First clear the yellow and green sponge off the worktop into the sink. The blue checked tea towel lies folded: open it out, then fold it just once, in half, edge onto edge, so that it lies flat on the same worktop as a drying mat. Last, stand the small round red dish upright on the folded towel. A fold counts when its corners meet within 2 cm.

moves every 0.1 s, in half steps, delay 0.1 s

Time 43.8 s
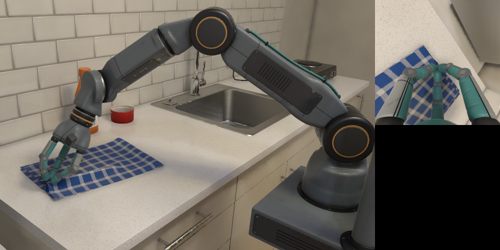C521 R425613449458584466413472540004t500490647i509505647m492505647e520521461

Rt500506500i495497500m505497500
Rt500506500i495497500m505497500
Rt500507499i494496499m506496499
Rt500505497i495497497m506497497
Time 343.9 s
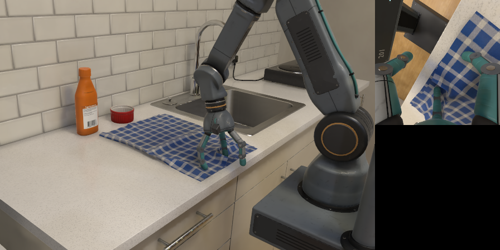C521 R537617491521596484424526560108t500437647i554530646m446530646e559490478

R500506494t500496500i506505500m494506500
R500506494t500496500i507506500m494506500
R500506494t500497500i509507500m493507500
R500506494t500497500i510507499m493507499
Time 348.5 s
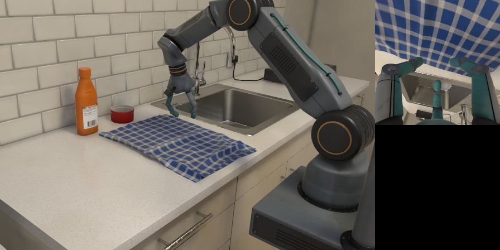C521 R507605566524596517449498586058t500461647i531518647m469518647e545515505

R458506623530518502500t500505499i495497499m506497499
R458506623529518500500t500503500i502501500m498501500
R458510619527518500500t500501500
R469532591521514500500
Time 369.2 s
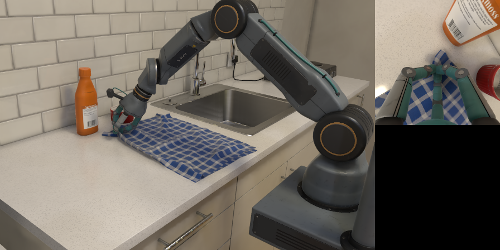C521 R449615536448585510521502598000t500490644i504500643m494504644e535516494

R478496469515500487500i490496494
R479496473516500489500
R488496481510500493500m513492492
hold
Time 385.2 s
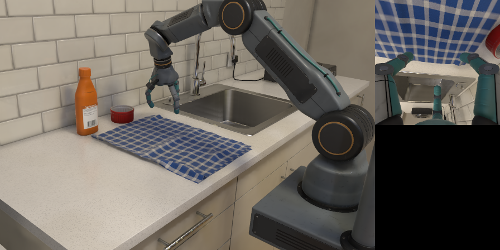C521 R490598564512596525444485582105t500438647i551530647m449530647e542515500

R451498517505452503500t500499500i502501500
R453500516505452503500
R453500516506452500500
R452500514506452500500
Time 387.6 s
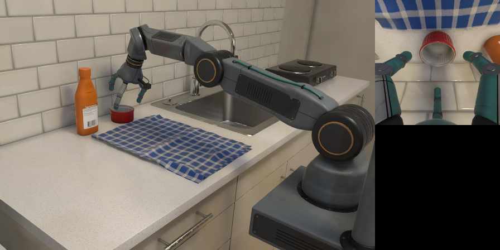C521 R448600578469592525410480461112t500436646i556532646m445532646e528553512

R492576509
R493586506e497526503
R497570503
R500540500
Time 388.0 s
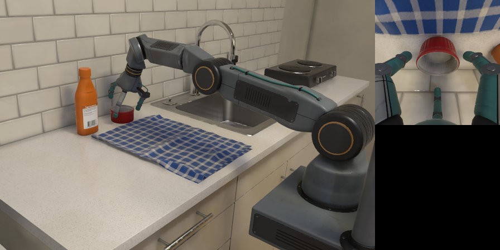C521 R447610580469592525410480461112t500436646i556532646m445532646e527560513

R502516499501500502500
hold
hold
hold
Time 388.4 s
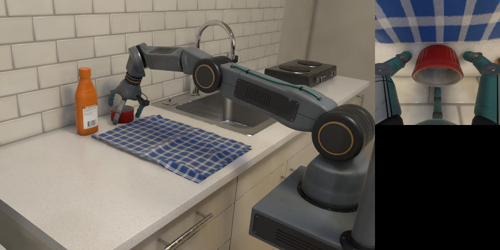C521 R447615580468591525410480461112t500436646i556532646m445532646e527557513

Rt500505500i497498500m504498500
Rt500514500i489493500m511493500
Rm511493500
Rt500508500i489494500m511493500
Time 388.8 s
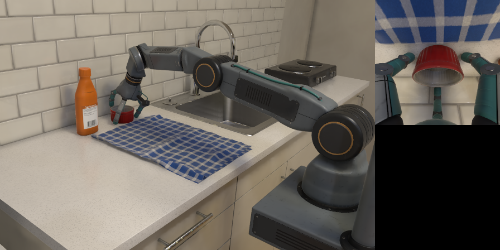C521 R447616580468591525410480461096t500445647i549529646m451528646e527557513

Rt500503500i499500500m505497500
Rt500491500i501500500m505498500
Rt500495500i497497500m503499500
Rt500501500i490494499m509495499
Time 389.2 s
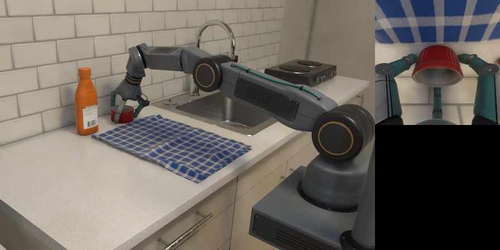C521 R447616580468591525410480461090t500444647i547528646m458524646e527557513

Rt500510500i484491499m514492498
Rt500510500i485491499m514492498
hold
hold
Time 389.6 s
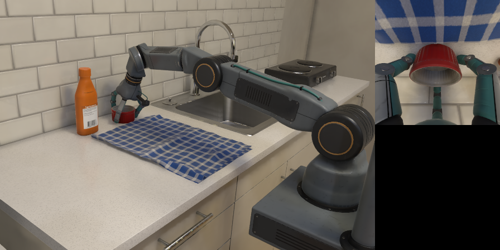C521 R447616580468591525410480461084t500445647i543525647m461522646e527557513

Rt500509500m512494498
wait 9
R511464488i488491498
R524436476
R543432456
R561458440
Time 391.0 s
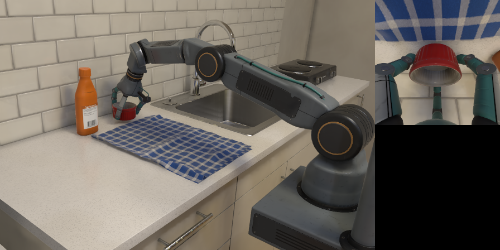C521 R449610578468591526410480461084t500444647i544524647m462521646e529549512

R572484428
R584494417
R590498410
R595498405
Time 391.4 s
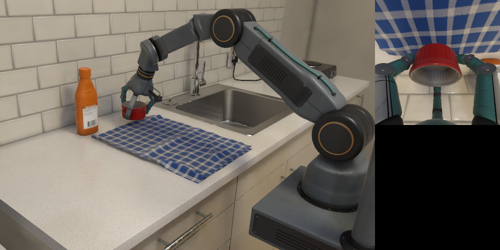C521 R462607563467591526410479461083t500444647i544524647m462521646e539518501

R593504407
R584516417m510495498
R566532434
R539542461
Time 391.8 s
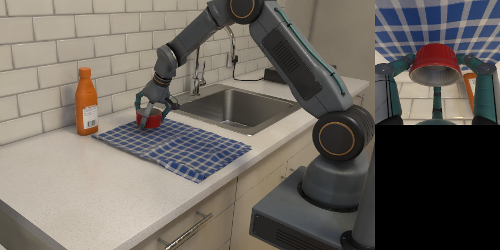C521 R476609549468591526410479461083t500444647i544524647m462521646e547505494

R518540482
R505526494
hold
R502500499
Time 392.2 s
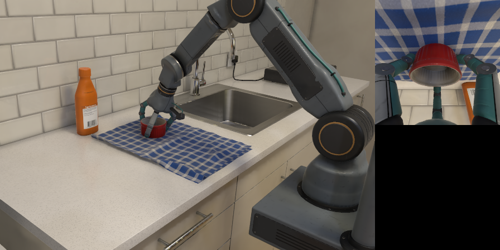C521 R478615547468591526410480461083t500444647i544524647m462521646e546506494

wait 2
Rt500506500i492495499m506496499
Rt500501500i499499500m501499500
R502498499t500498500i501501500m499501500
Rt500496500i503502500m497502500
Rt500493500i508505500m490506500
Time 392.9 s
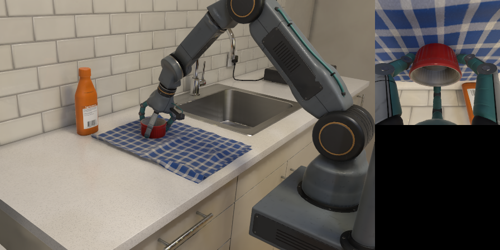C521 R478615547468591525410480461086t500443647i545525647m461522646e546506494

Rt500487500i513508500m479512500
Rt500493500i510507500m484510500
Rt500499500m491506500
Rm499501500
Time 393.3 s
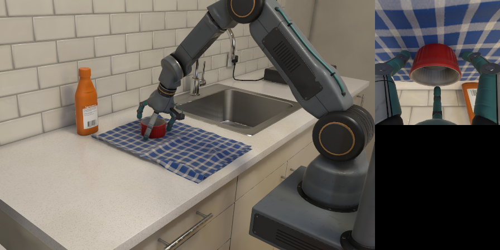C521 R478615547468591525410480461115t500432647i556532647m444532647e546506494

hold
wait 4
R504468499
R507440496
R511414495
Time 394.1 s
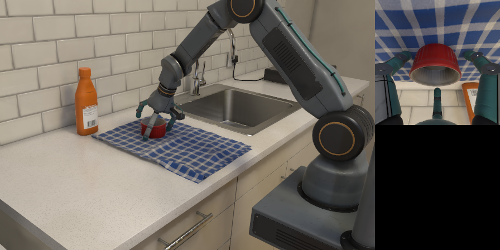C521 R478613547468591525410480461116t500434647i557533647m443533647e547504493

R515410493
R527410500498502499500
R544416508497504497500
R575428521494508495500
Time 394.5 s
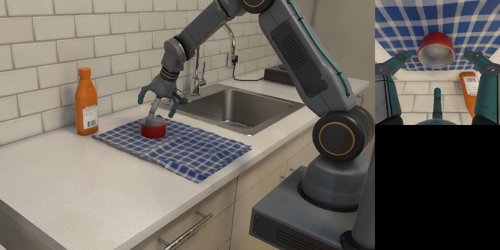C521 R481600546468591525410480461116t500434647i557533647m443533647e552499489

R600444533493510492500
R617454542491512490500
R624460544491514490500
R624462546491514490500
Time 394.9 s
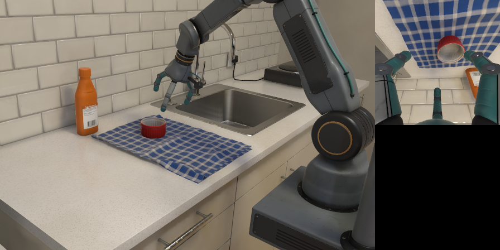C521 R495589550473593524408482467116t500434647i557533647m443533647e563492488

R624462546491514490500
R624462546491514490500
R626462544491514490500
R624462546491514490500
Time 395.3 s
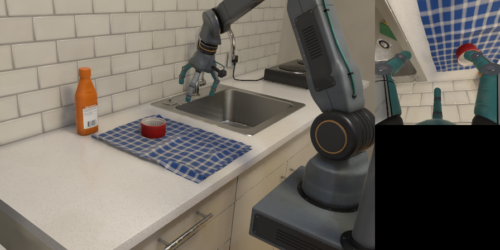C521 R517583558479596520404484475116t500434647i557533647m443533647e573489488

R624462544490514488500
R624462546490514488500
R617464542491514490500
R584474531494510493500
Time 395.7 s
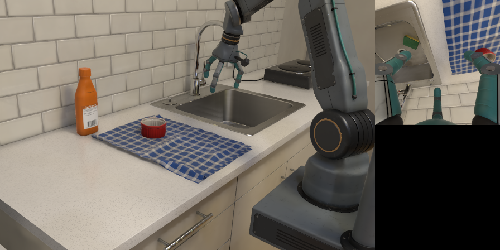C521 R538576565486598516402489484116t500434647i557533647m443533647e581487490

hold
hold
hold
hold
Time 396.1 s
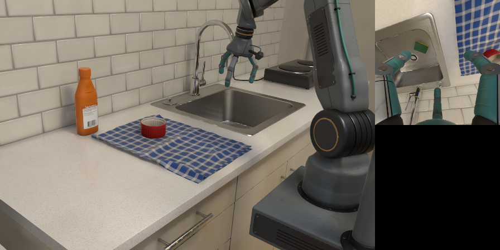C521 R549573569489598514401491488116t500434647i557533647m443533647e585487491

hold
hold
R500500500
hold
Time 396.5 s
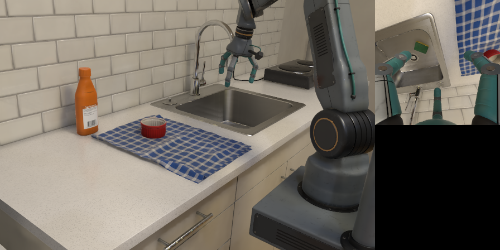C521 R549573569489598514401491488116t500434647i557533647m443533647e585487491

hold
hold
hold
hold
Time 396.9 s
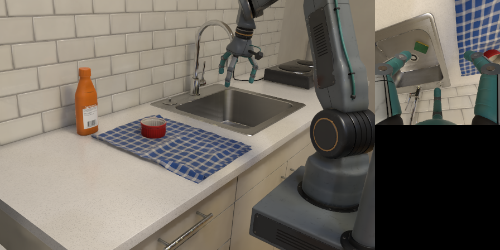C521 R549573569489598514401491488116t500434647i557533647m443533647e585487491

done
